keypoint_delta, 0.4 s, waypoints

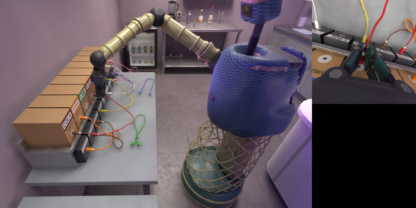R -344 595 874, -13 99 0, 2 0 -100, 15. Base. Camera 1637, 0 61 79, 100 -1 0

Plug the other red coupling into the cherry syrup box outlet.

R493500500501500485500500514 B500500500
